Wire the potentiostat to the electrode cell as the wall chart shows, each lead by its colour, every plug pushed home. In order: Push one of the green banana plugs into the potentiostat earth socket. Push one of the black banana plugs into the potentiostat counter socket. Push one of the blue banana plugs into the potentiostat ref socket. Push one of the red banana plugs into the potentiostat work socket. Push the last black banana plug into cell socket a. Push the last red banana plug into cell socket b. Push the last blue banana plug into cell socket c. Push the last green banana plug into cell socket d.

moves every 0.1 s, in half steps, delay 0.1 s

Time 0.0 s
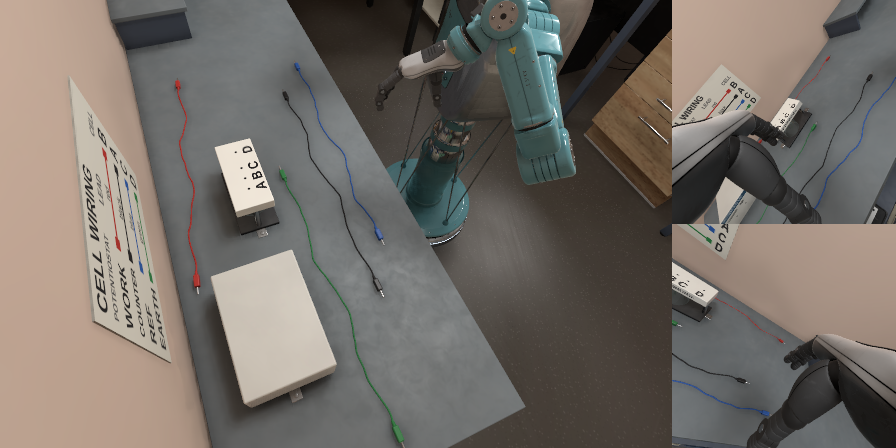C560 R509630487500600500400500495096t515488623i521606624m504606625e536603558 L546633398500600500600500504096t515512623i521394624m504394625e610636368

hold
B501504503
B505513512
B510526524
B514538535
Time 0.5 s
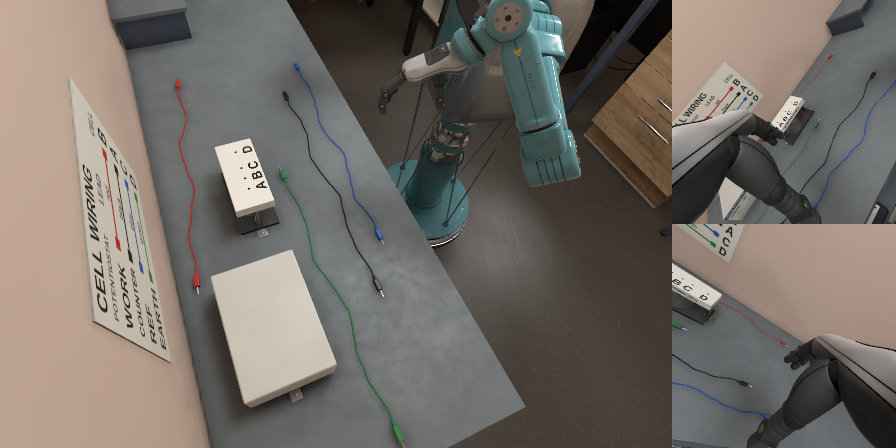C560 R509630481500600500400500493096t515488623i521606624m504606625e535603555 L548632394500600499600500507096t515512623i521394624m504394625e611636365

B517548543
B520554549
B521558553
B520558553
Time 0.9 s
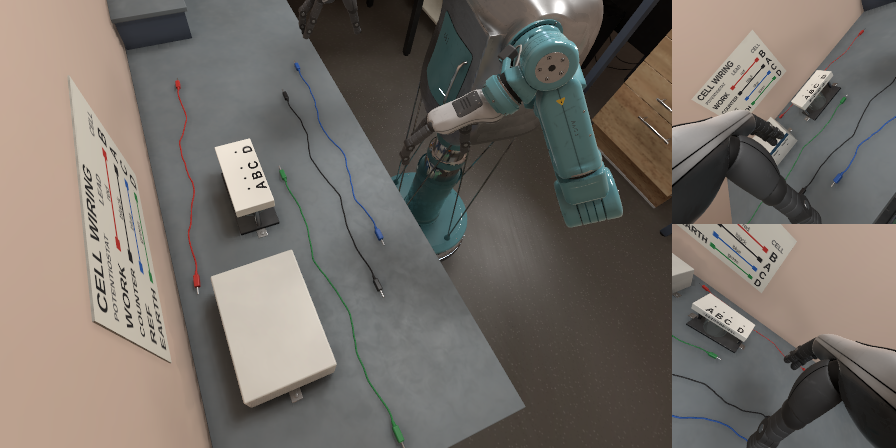C560 R506630443500600500402500480096t515488623i521606624m504606625e523603523 L557633361500600500598500520096t515512623i521394624m504394625e623636345

B519555550
B517548544
B514539537
B510528527
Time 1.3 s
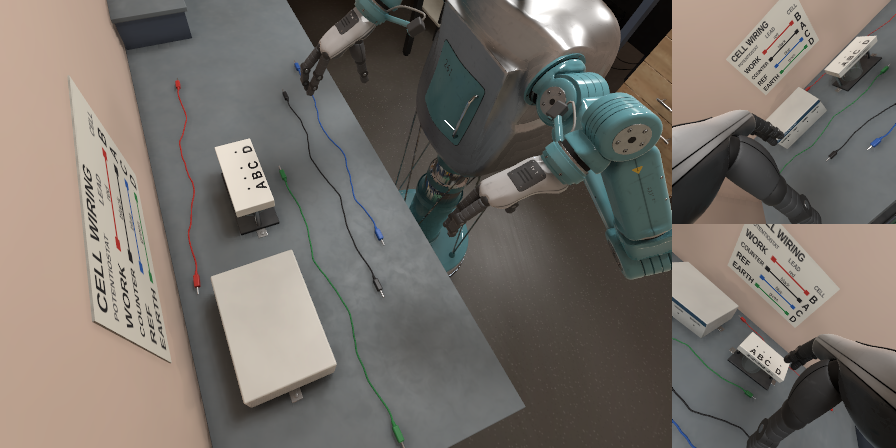C560 R510630406500600500406500467096t515488623i521606624m504606625e515602483 L570633331500600500594500533096t515512623i521394624m504394625e640636321

B506516515
hold
hold
hold
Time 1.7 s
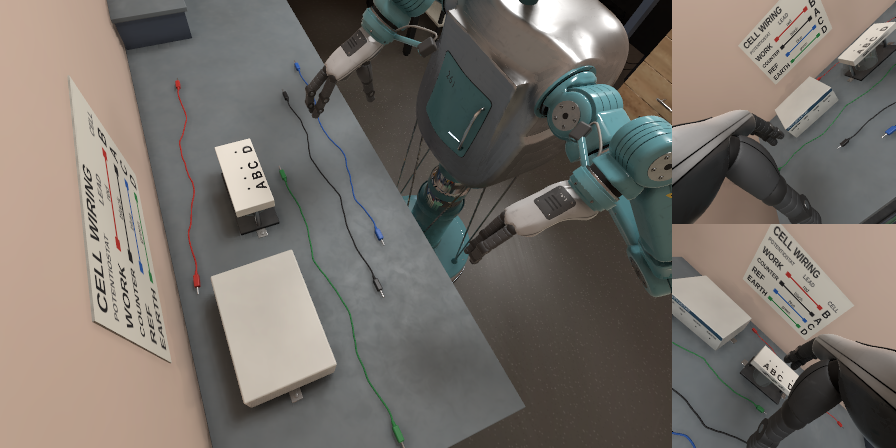C560 R512630392500600500407500462096t515488623i521606624m504606625e513602468 L577633321500600500593500538096t515512623i521394624m504394625e647636314

hold
hold
hold
hold
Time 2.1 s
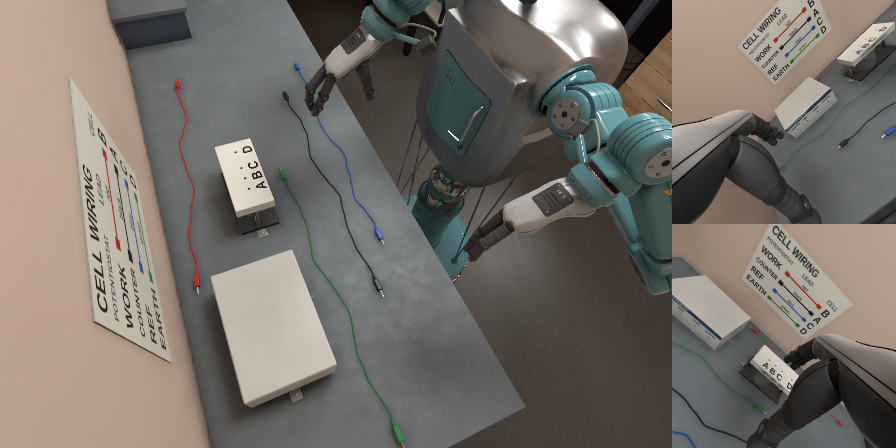C560 R512630392500600500407500462096t515488623i521606624m504606625e513603469 L576633321500600500593500538096t515512623i521394624m504394625e647636314

hold
Li499500500m500505500
Li497500500m500529496
Li496500500m501553477
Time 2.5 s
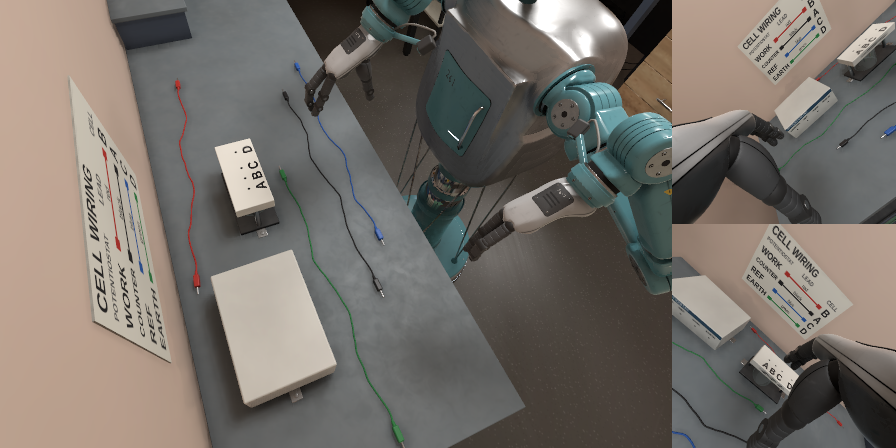C560 R512630392500600500407500462096t515488623i521606624m504606625e513603469 L576633321500600500593500538096t515512623i521394624m504397625e647636314

Li495500500m502552460
Lm501531456
hold
hold
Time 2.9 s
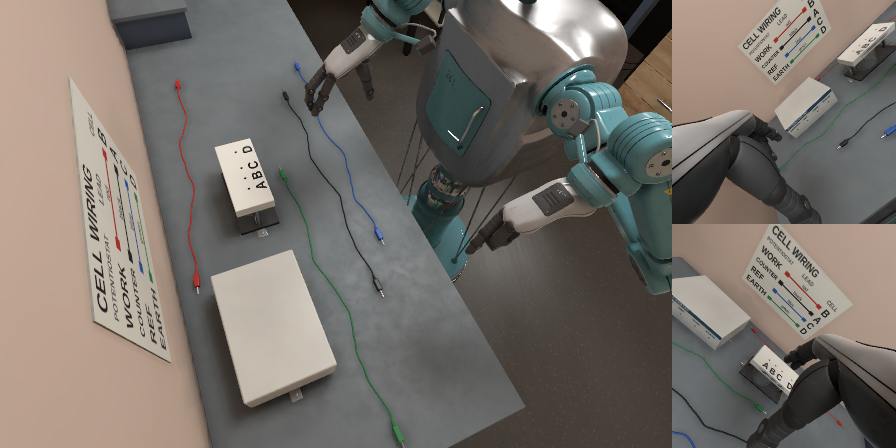C560 R512630392500600500407500462096t515488623i521606624m504606625e513603469 L576633321500600500593500538072t515512623i515395624m506455581e647636314

Lm500501496
hold
hold
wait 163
R499508501499496501500 L495510488497500500500t500495502i500511502
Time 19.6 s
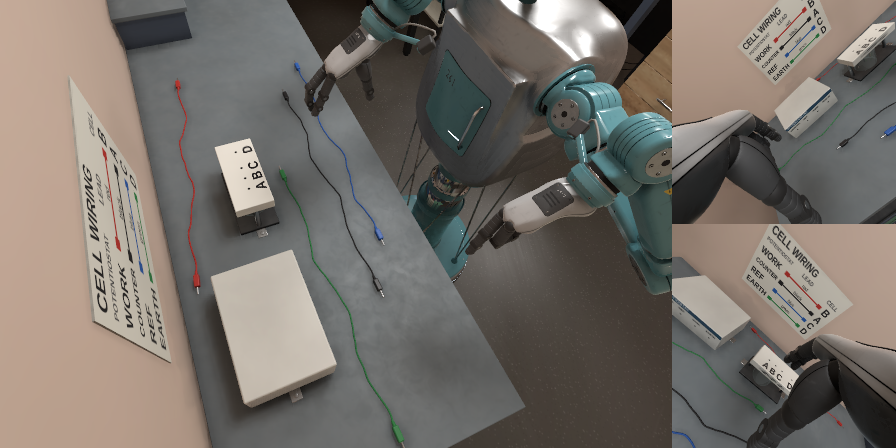C560 R512630392500600500407500462096t515488623i521606624m504606625e513603469 L576633321500600500593500538071t515512623i515395624m506457574e647636314

R494518503497492503500e492502518 L487522477494500497500t500489502i500517502
R491528505496488504500e489500529 L479534465493500495500t500488501i500515501
R490534507496486504500 L478540458490500495500t500489500i500511500
R488538508494482505500 L474546451489498497500i500511500
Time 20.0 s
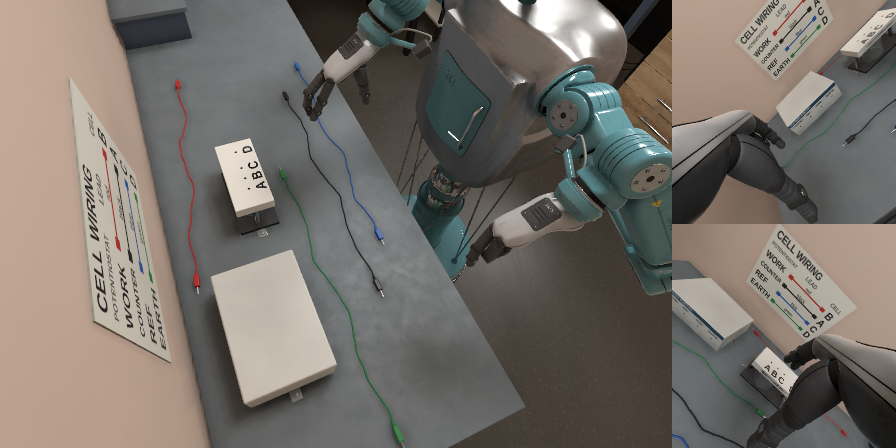C560 R511634393498600498410497456096t515488623i521606624m504606625e512603472 L573638316502600496593500538053t515502625i515411626m506457574e647638314

R487540506494482505500 L471550448489498497500i500511500
R484542506494482505500 L471554448487500495500t500497498i500511500
R483542508494482505500 L471554448487500495500t500492500i500512500
R483540508494480505500 L470552446487500495500t500488500i500511500
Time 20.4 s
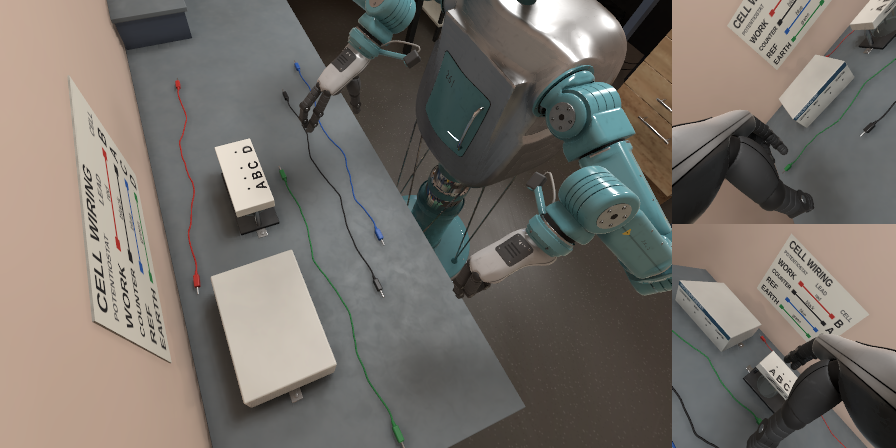C560 R508643394494600493417491445096t515488623i521606624m504606625e508609479 L568649304506599488592499538039t515495624i515425626m506457574e647641315

R484538506494480505500 L471550445487498495500t500488500i500506500
R487540506494482505500 L471550445487498498500t500490500i500503500
R487542506493482507500 L470548446487500498500t500490500
R485542508493482507500 L470548446487500495500i500502500
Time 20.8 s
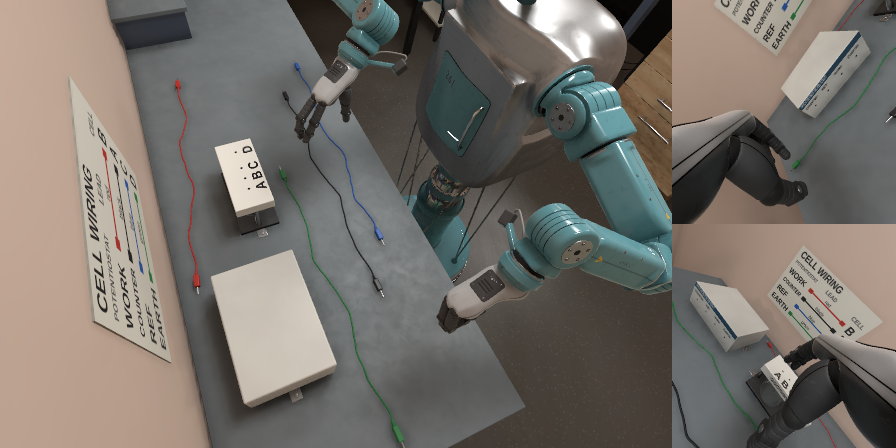C560 R504651396491599488426485435096t515488623i521606624m504606625e506616487 L562660293509598480592500539022t515482625i515432626m506457574e647639315

R485544508494482505500 L470548446487500495500t500493499i501510498m500499499
R484544506494482505500 L471548445487498498500t500498500i500501500m500499500
R486542505494480505500 L471550445487498498500t500498499i500501499
R486540505494482505500 L468552448489500497500t499498500i499495500
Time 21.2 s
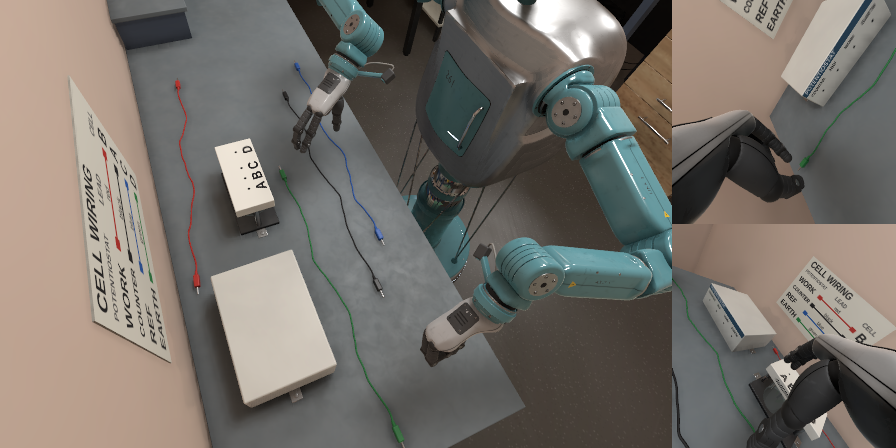C560 R501660397489598482436479426096t515488623i521606624m504606625e505623494 L556670281513595472592500540013t516475624i516437625m506456574e644635313

R485540508494482505500 L468550450487500495500
R484540509493482507500e505538536 L468550448487500495500
R484540509493482507500 L470550446487500495500
R485540511494482505500 L473548446487498495500
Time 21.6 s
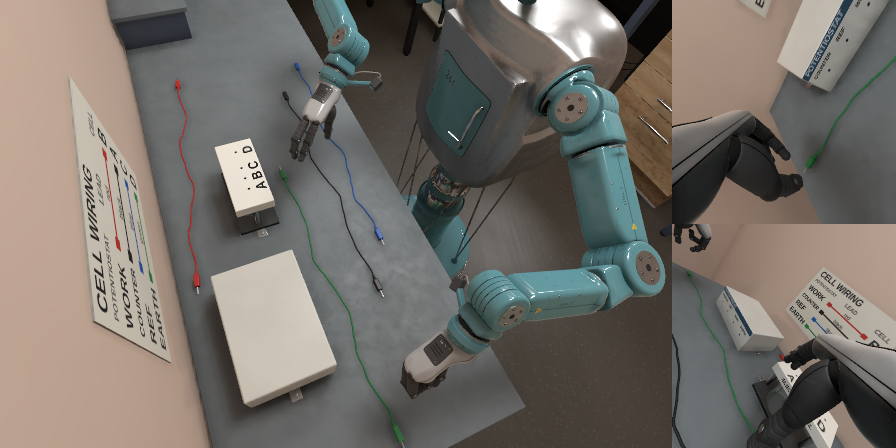C560 R498669398487596476448473419096t515488623i521606624m504606625e505630501 L550680269516592464592499540013t515473624i515434625m506456574e634646314

R487540509494482505500 L475548449489498497500
R487536506494484505500 L475544455490500498500
R490530507496486504500 L476538462490500498500
R491522505497490503500 L480530469490500498500
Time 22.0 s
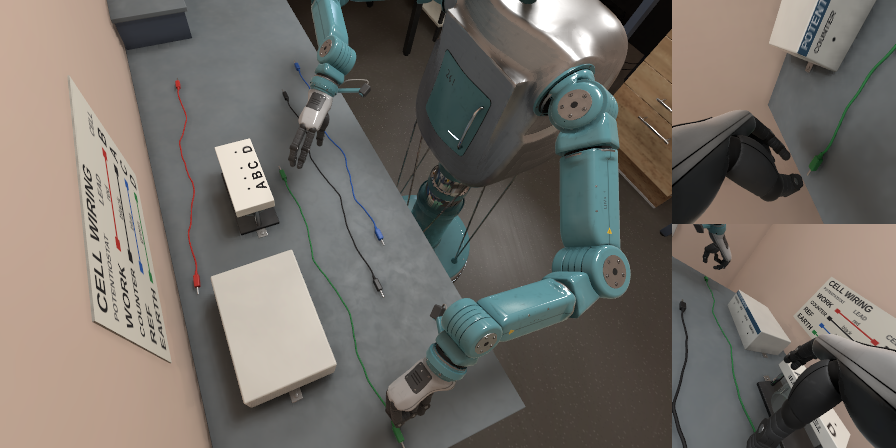C560 R495676399486595471459468415096t515488623i521606624m504606625e506635507 L545690259520589458591499541013t515473624i515434625m506456574e625653316

R493518504497492503500 L486524475493500498500
L491514487
hold
hold
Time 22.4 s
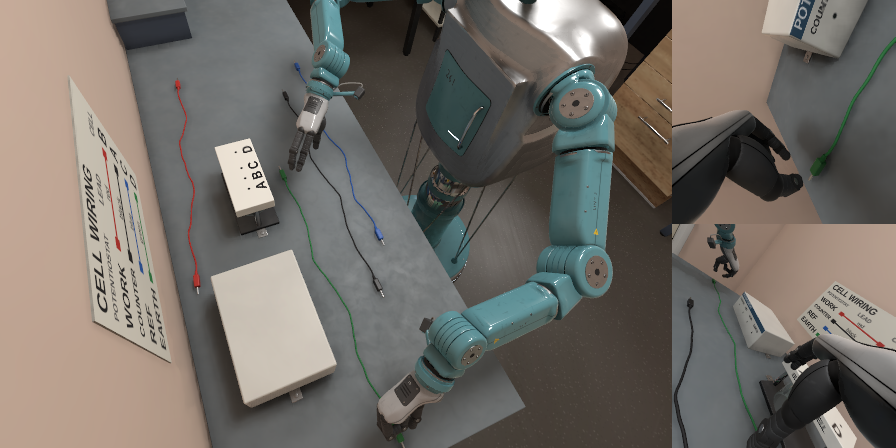C560 R494679400487594468464466413096t515488623i521606624m504606625e507637509 L542694255521587455591499541013t515473624i515434625m506456574e619655317

hold
L500510497
L500522494
L502530496500502500500
L502530496
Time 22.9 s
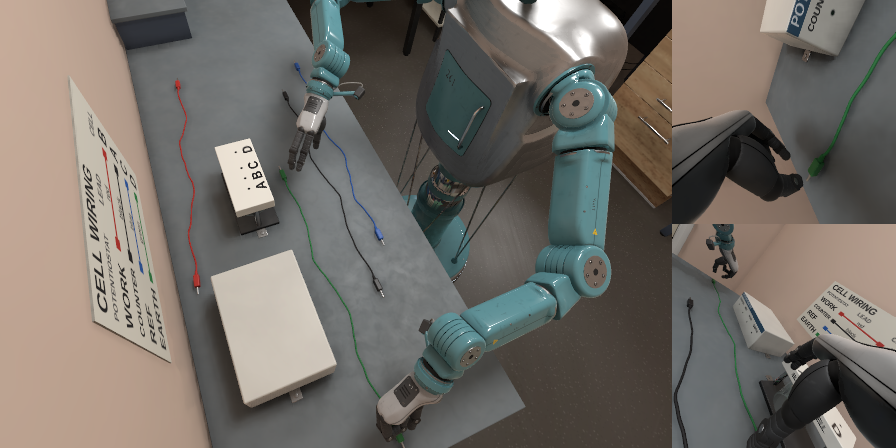C560 R494679400487594468464466413096t515488623i521606624m504606625e507637509 L542696254520587455591500541013t515473624i515434625m506456574e619656318

L500530497
L500530497
L500528497500502500500
L500522497
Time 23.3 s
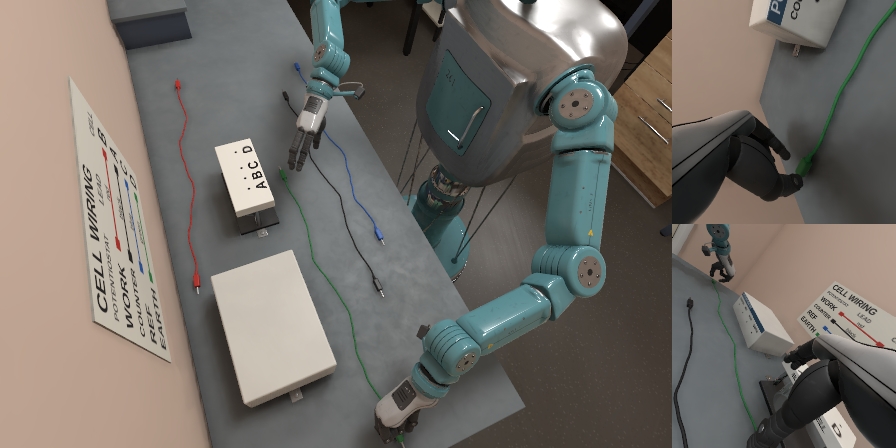C560 R494679400487594468464466413096t515488623i521606624m504606625e507637509 L542703254520587454592500540013t515473624i515434625m506456574e618658319

L500512500
L500504500
hold
hold
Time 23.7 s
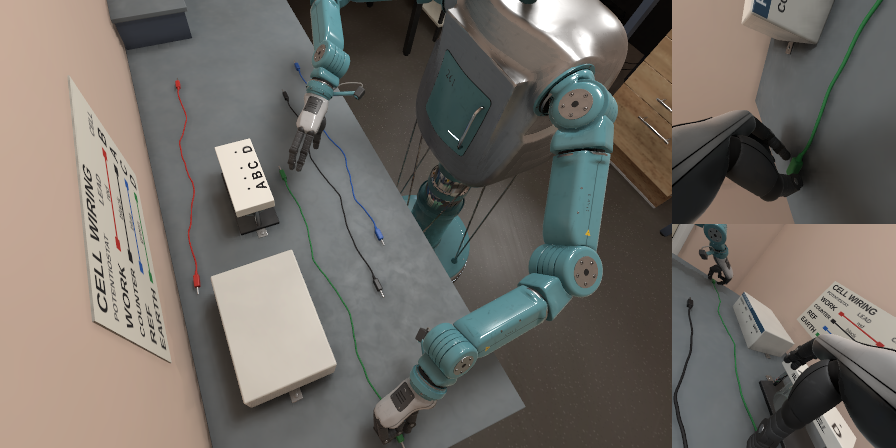C560 R494679400487594468464466413096t515488623i521606624m504606625e507637509 L543706253520587454592500539013t515473624i515434625m506456574e618659319

L499502499
L499504499
L500504500
hold
hold
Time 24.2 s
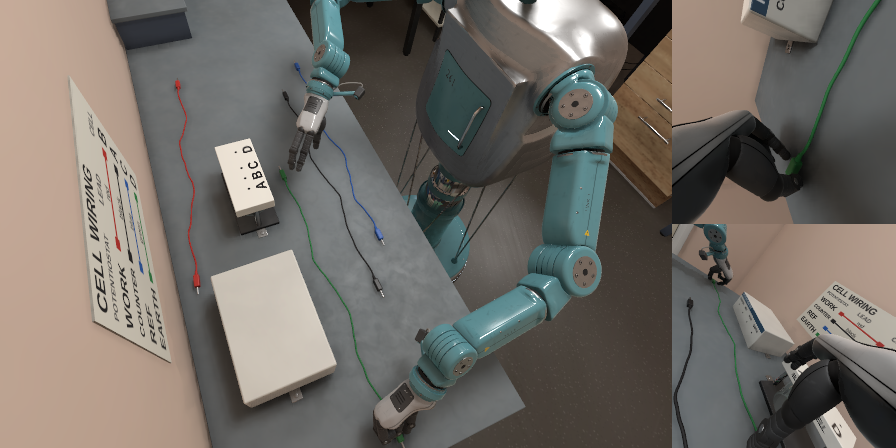C560 R494679400487594468464466413096t515488623i521606624m504606625e507637509 L542706253520587454592500539013t515473624i515434625m506456574e617659320

hold
Lt500495500i500503500
hold
Li500503500
Lt500496500i500504500
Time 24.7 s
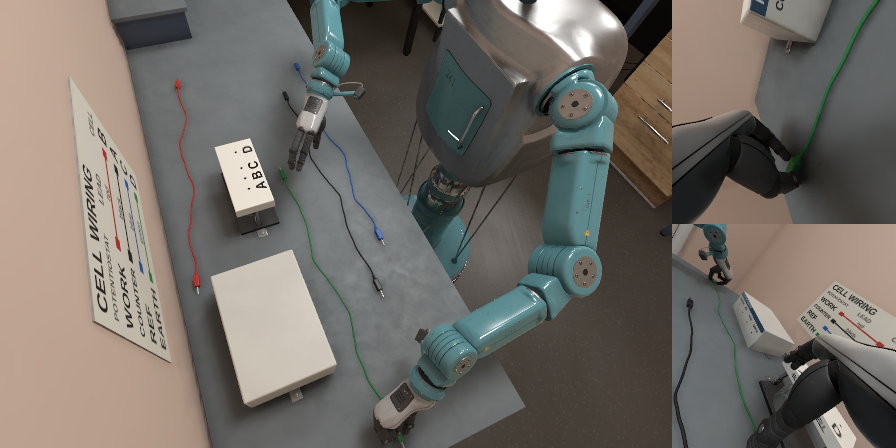C560 R494679400487594468464466413096t515488623i521606624m504606625e507637509 L542706253520587454592500539008t515469624i516436625m506456574e617659320

hold
Lt500496500i500504500
Lt500496500i500504500
Lt500501500i500504500
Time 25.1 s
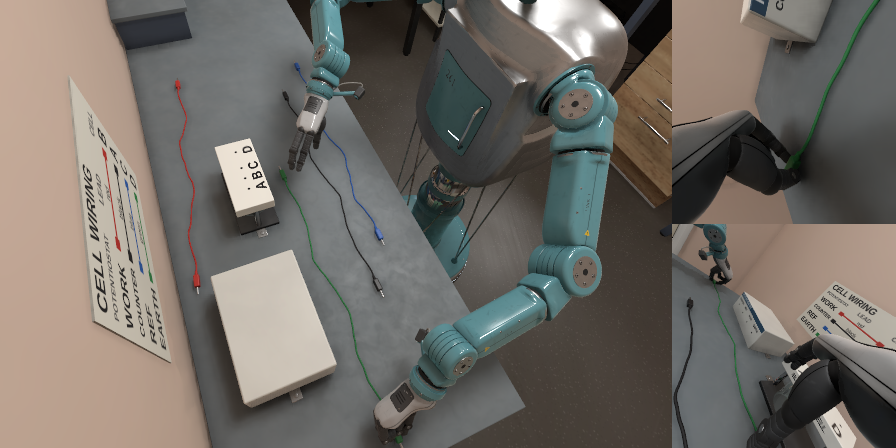C560 R494679400487594468464466413096t515488623i521606624m504606625e507637509 L542706253520587454592500539003t515466624i516439625m506456574e617659320

Lt501489496i502511496m500500499
Lt503476490i504522490m500500497
Lt504466484i506530484
Lt504468484m500500497
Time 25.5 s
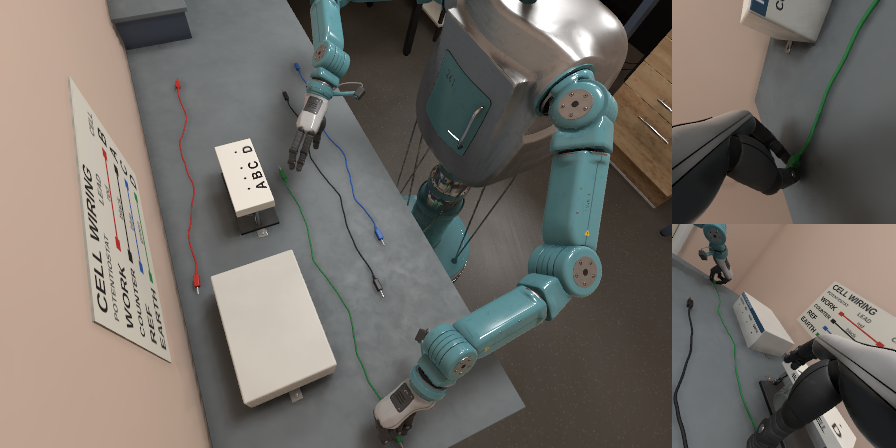C560 R494679400487594468464466413096t515488623i521606624m504606625e507637509 L543706253520587454592500539000t515464624i516442625m506456572e617659320

Lt504468484m500500497
L500492500m500500497
L500478500m500500497
L498462504
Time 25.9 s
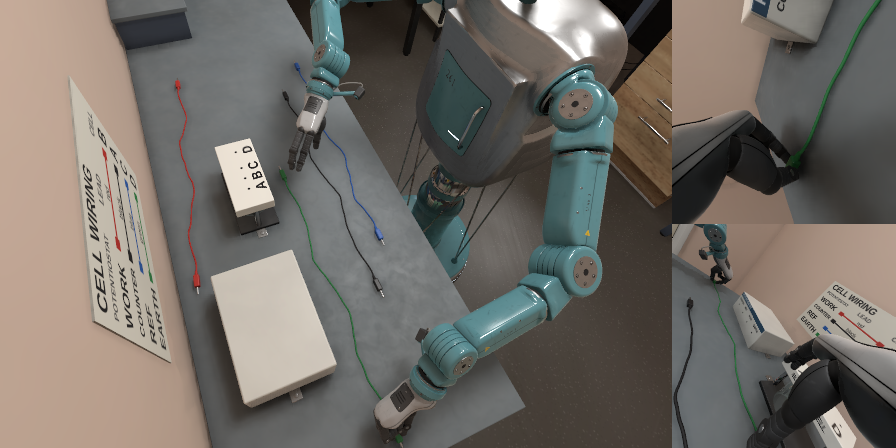C560 R494679400487594468464466413096t515488623i521606624m504606625e507637509 L543705253520587454592500539000t515463623i516442625m506456569e618659319

L497452511t505469485i506530484m500500497
L493450520
L490454531m500500497
L485458543
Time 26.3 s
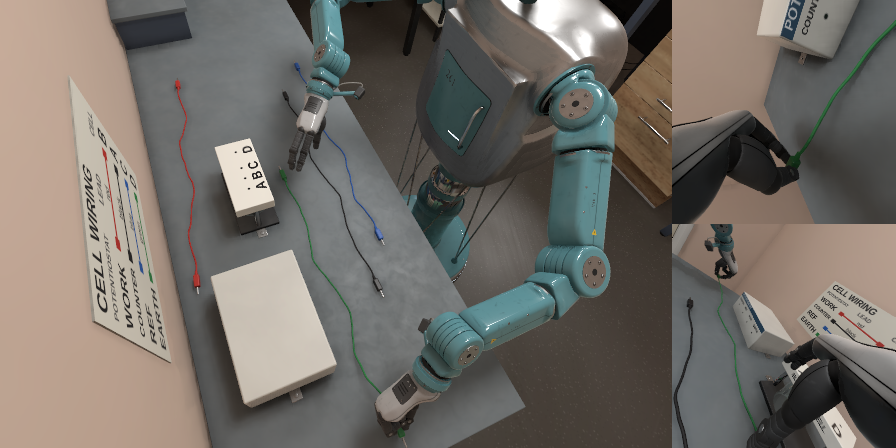C560 R494679400487594468464466413096t515488623i521606624m504606625e507637509 L541696256520587454592500539000t514463624i516442625m506455566e619656318

L479462554m500500497
L476466563500500500500
L476468565
L479472563
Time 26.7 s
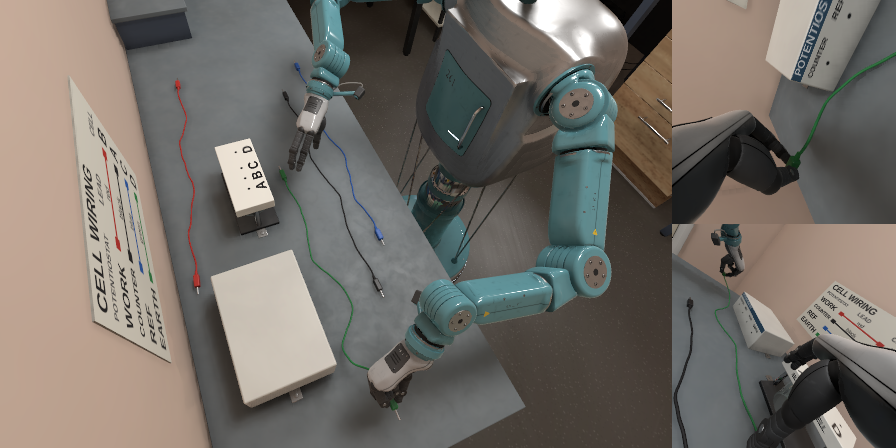C560 R494679400487594469464466413096t515488623i521606624m504606625e507637509 L537688268519587454592500539000t514463624i516442625m506455563e619656318

L477478561
L477484561500502500500
L477488561500504500500
L480488561500504500500
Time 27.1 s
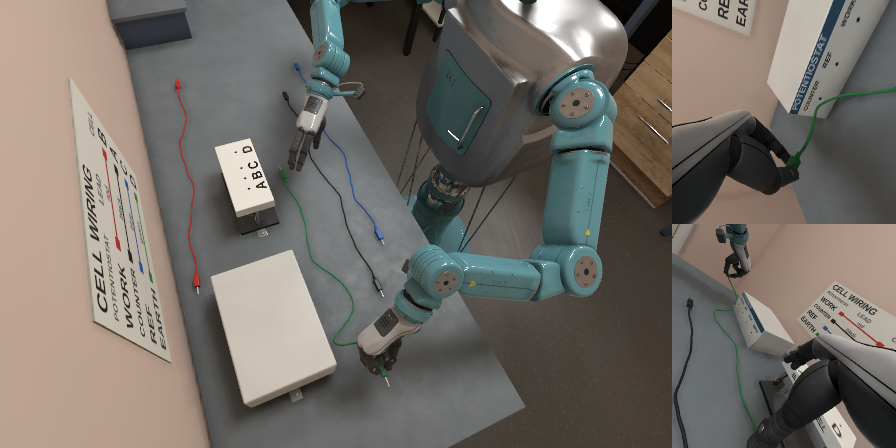C560 R494679400487594469464466413096t515488623i521606624m504606625e507637509 L533683281519586453592500538000t514463624i516442625m506455563e616657319

L480488561501504499500
L480488561501504499500
L477490561500504500500
L477490561500504500500
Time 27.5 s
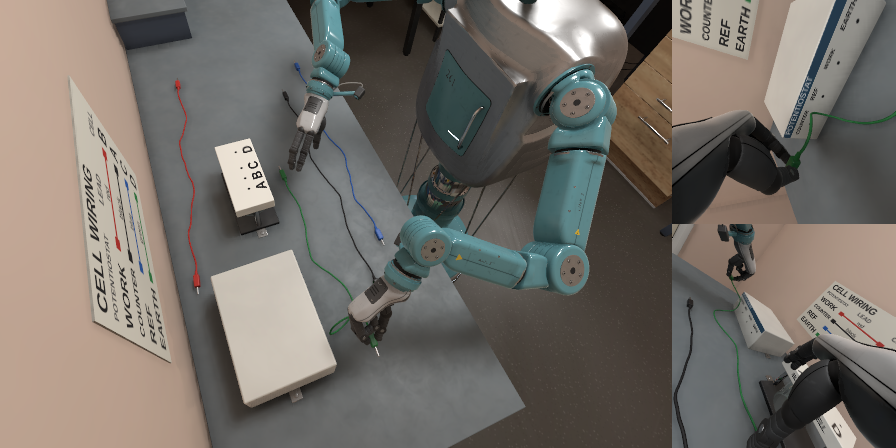C560 R494679400487594469464466413096t515488623i521606624m504606625e507637509 L528681294518587453593500535000t514463624i516442625m506455563e612659321

L476494563500506500500
L475496558
L478496553500504500500
L482498546
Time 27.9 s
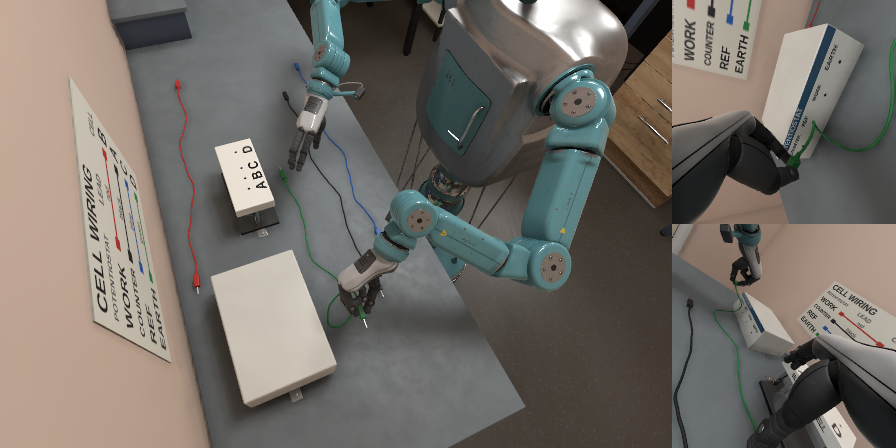C560 R494679400486594469464466413096t515488623i521606624m504606625e507637509 L523679306516586452595500533000t514463624i516442625m506455563e606662324

L486500538501502499500e480500508
L490500525
hold
L500500503
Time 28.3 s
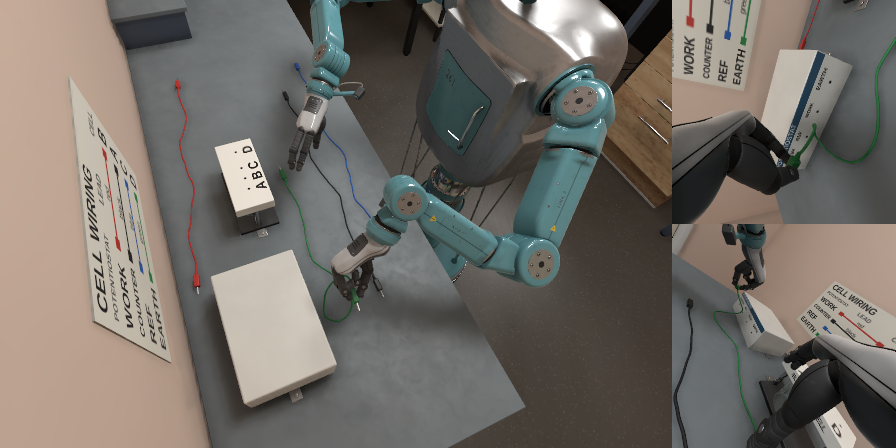C560 R494679400487594468464466413096t515488623i521606624m504606625e507637509 L521679313516587453595500531000t514463624i516442625m506455563e602662326

hold
hold
L500502506500506500500t506469484
L498504513500512500500
L496506517500518500500
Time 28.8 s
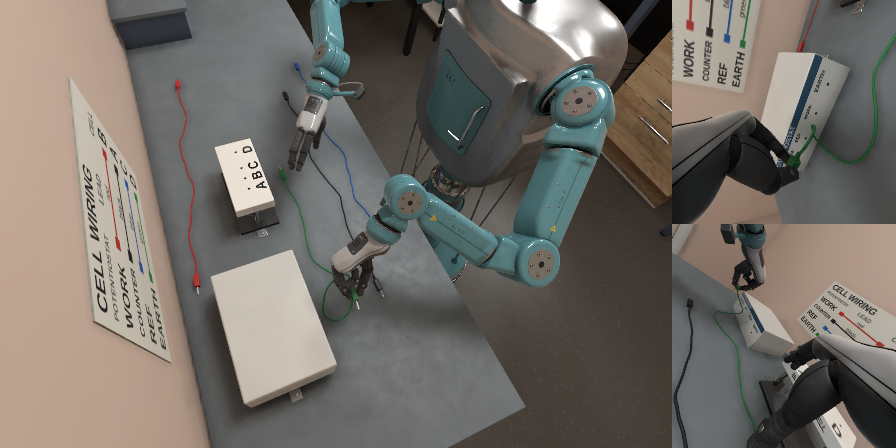C560 R494679400487594468464466413096t515488623i521606624m504606625e507637509 L520679314514587452596500529000t515463624i516442625m506455563e602662326

L496506520500520500500
L496506522501524501500
L495508527501526501500
L495510527501528499500
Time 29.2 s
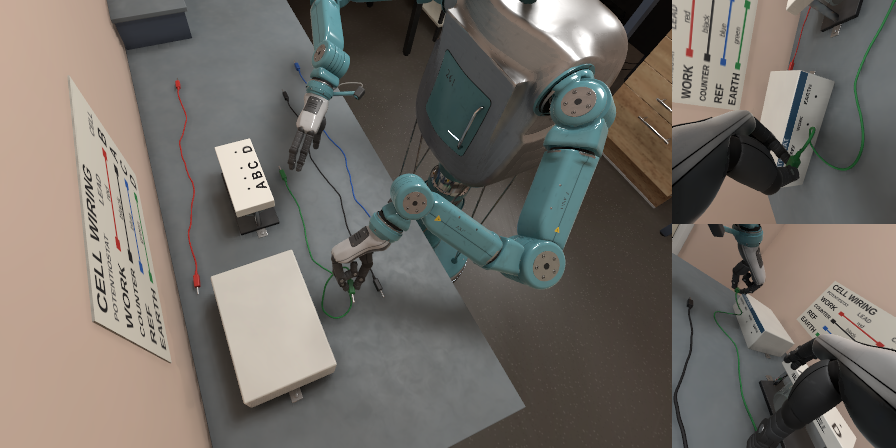C560 R494679400487594468464466413096t515488623i521606624m504606625e507637509 L519681319506587451599500513000t515463623i516442625m506455563e604663325

L492510527501530499500
L492510524503528500500
L492512521501528501500
L492512518500528500500
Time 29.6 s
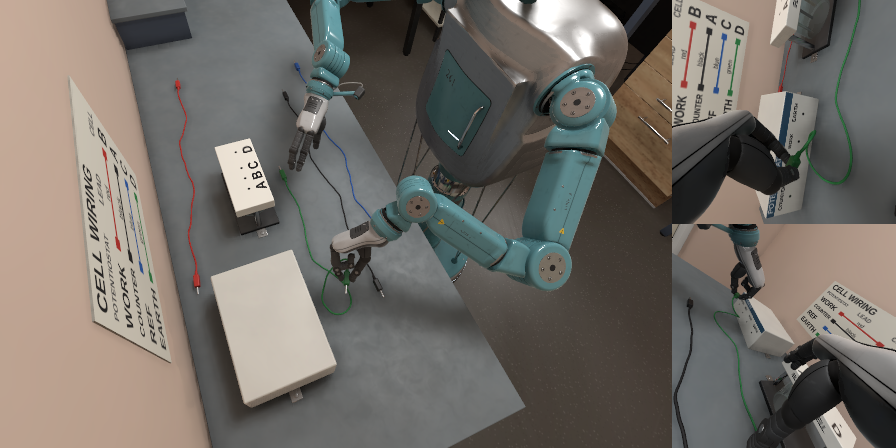C560 R494679400487594468464466413096t515488623i521606624m504606625e507637509 L517683324497587451600500493000t515463623i516442625m506455563e607663324

L489510518501528499500
L489510518503528500500
L491510517501528501500
L491512514500528500500
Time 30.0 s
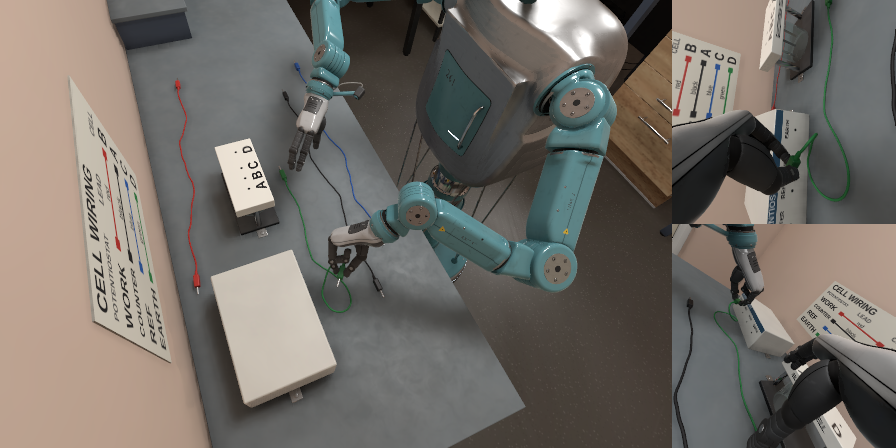C560 R494679400487594468464466413096t515488623i521606624m504606625e507637509 L515685328487588454596500472000t515463623i516442625m506455563e610663323

L492512512501528499500
L491512511503530500500
L491512511501530501500
L491512508500528500500
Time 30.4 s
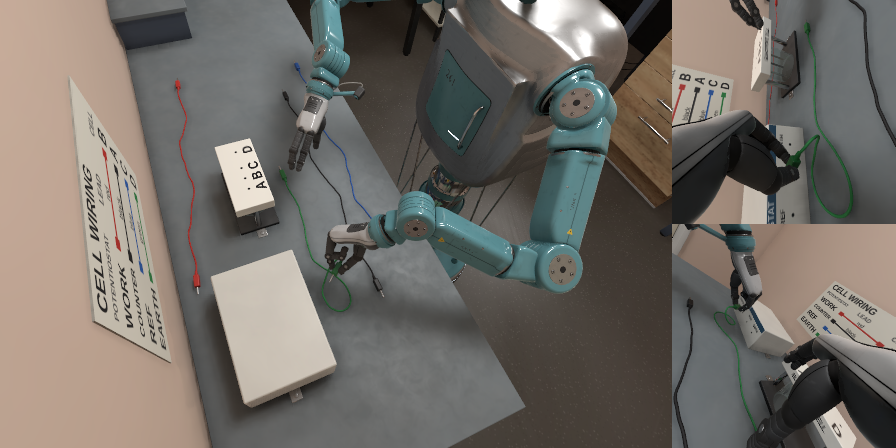C560 R494679400487594468464466413096t515488623i521606624m504606625e507637509 L513688331477588458588500453000t515463623i516442625m506455563e611662322

L491512508500528500500
L488514508500528500500
L488514508500528500500
L485514508501528501500
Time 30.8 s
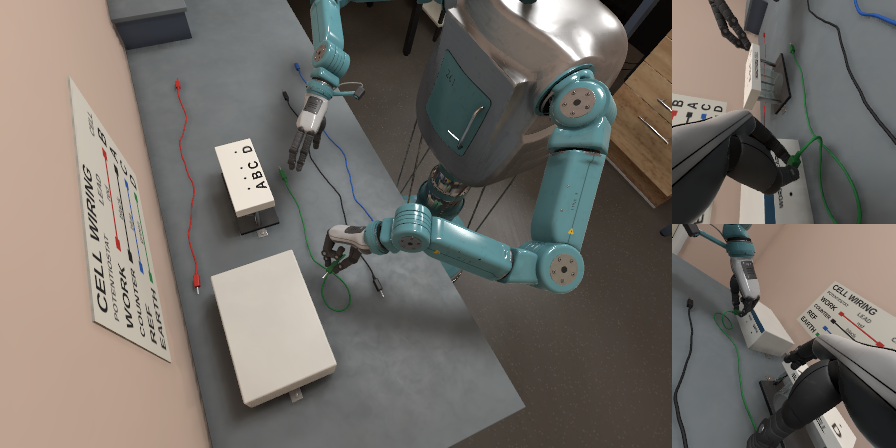C560 R494679400487594468464466413096t515488623i521606624m504606625e507637509 L510691333469588463577500436000t515463623i516442625m506455563e611661322

L484516506501528501500
L486516505500528500500
L486516505500528500500
L486516505500526500500
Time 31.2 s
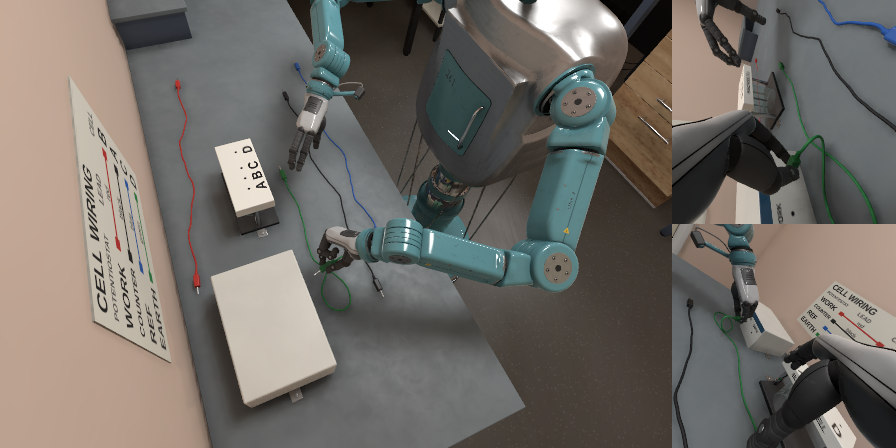C560 R494679400486594469464466413096t515488623i521606624m504606625e507637509 L507694334462588471562500421000t515463623i516442625m506455563e608661322

L486516502500524500500
L487514501500522500500
L490512501499520499500
L491510502499516499500
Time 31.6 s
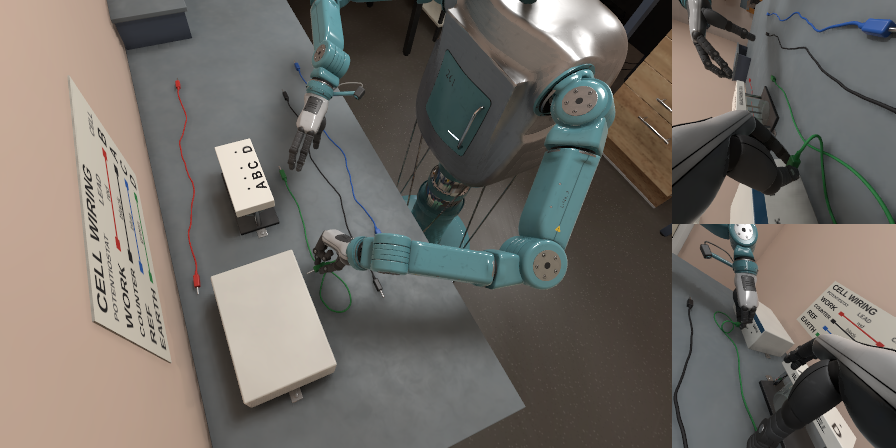C560 R494679400486594469464466413096t515488623i521606624m504606625e507637509 L504697335458588478547500412000t515463623i516442625m506455563e604661324

L491508502500512500500
hold
hold
hold
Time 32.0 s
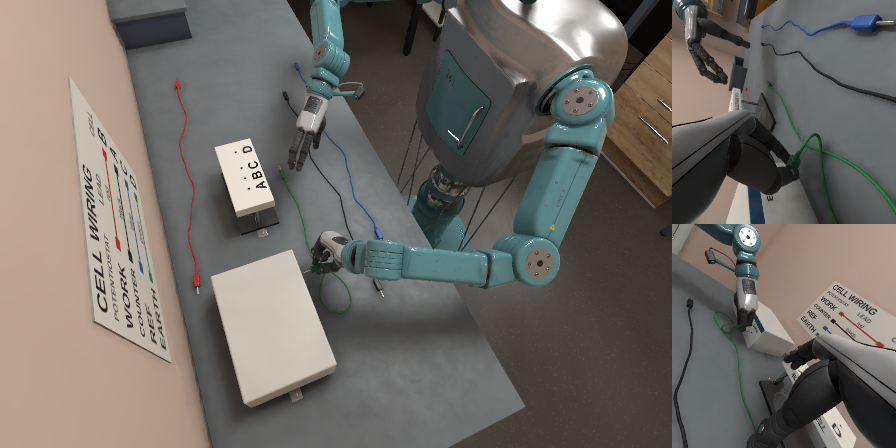C560 R494679400487594468464466413096t515488623i521606624m504606625e507637509 L503698336456588481541500409000t515463623i516442625m506455563e601661325

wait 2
L496502498
L493502495
L490500495
L489500497
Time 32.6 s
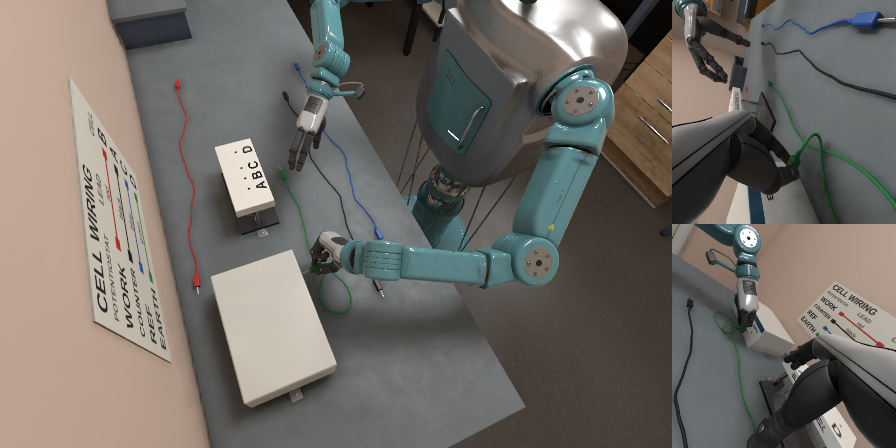C560 R494679400487594468464466413096t515488623i521606624m504606625e507637509 L502698335456588481541500409000t515463623i516442625m506455563e600661326

L493500498
hold
hold
hold
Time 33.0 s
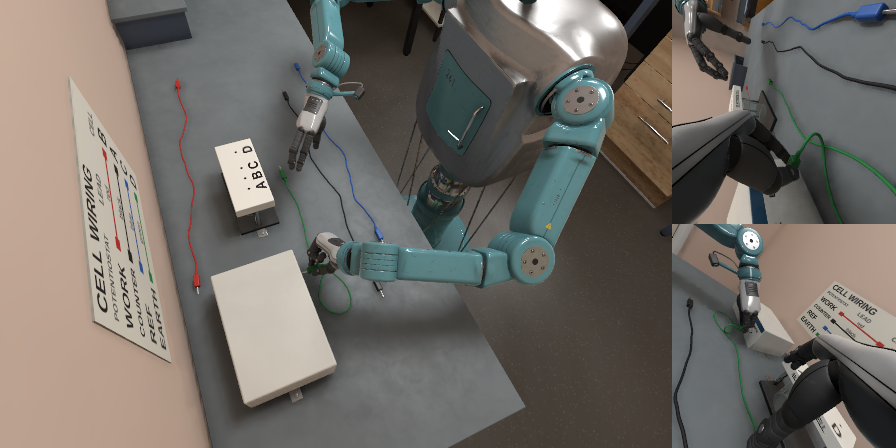C560 R494679400487594468464466413096t515488623i521606624m504606625e507637509 L500698335456588480541500409000t515463623i516442625m506455563e599661326

hold
L499500499
L497498500
L496498498
L496500498
L494500497
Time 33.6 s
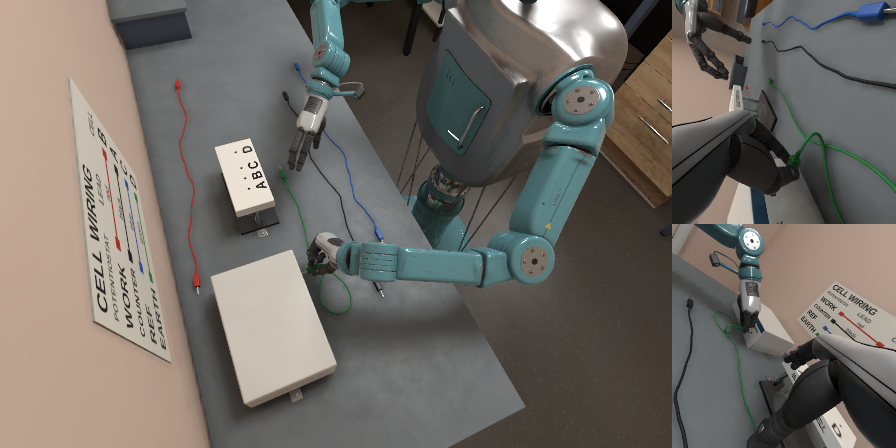C560 R494679400487594468464466413096t515488623i521606624m504606625e507637509 L500698334456588480541500409000t516463623i516442625m506455563e598661326

L493500495
R499502499 L493500495t504470486
L492500494
hold
